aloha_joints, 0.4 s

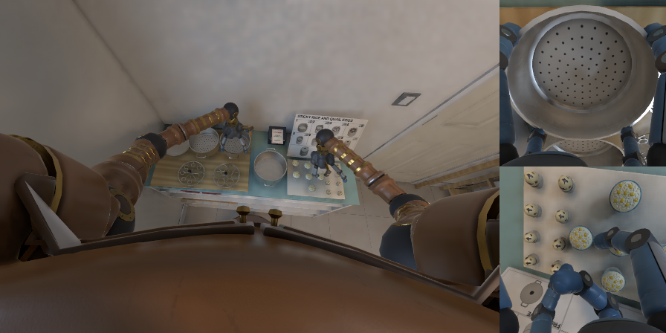R joints 69 46 -109 92 37 -98 -18, 515 -388 106, -21 -28 -94, 56 75 -35, 96, tips 0 -141 158, 35 0 179, 0 -26 113, -34 0 179. L joints 37 48 -93 74 49 -77 90, 682 161 95, -1 0 -100, -68 -73 0, 195, tips 0 108 179, 108 0 179, 0 -107 179, -107 0 179. Torso joints 649. Base. Camera 97 4 1050, 39 4 -92, 10 -100 0
[0.649, 0.831, -1.631, 1.283, 0.863, -1.336, 1.563, 1.00, 0.000, 0.108, 0.179, 0.108, 0.000, 0.179, 0.000, -0.107, 0.179, -0.107, 0.000, 0.179, 1.207, 0.797, -1.894, 1.612, 0.653, -1.707, -0.309, 0.49, 0.000, -0.141, 0.158, 0.035, 0.000, 0.179, 0.000, -0.026, 0.113, -0.034, 0.000, 0.179, 0.649, 0.000, 0.000, 0.000]

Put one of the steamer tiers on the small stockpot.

[0.681, 0.873, -1.627, 1.507, 0.878, -1.489, 1.697, 0.93, 0.000, 0.095, 0.183, 0.087, 0.000, 0.184, 0.000, -0.087, 0.185, -0.084, 0.000, 0.185, 1.208, 0.797, -1.895, 1.611, 0.653, -1.706, -0.309, 0.49, 0.000, -0.141, 0.158, 0.035, 0.000, 0.179, 0.000, -0.026, 0.113, -0.035, 0.000, 0.179, 0.650, 0.000, 0.000, 0.000]
